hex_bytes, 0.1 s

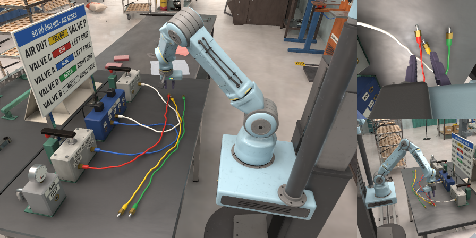R -60 610 1155, 0 97 25, 100 0 1, 26. Base. Camera 692, 0 58 82, 100 0 0

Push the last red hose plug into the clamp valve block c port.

8217FA84A7FC80080DAE3800800800
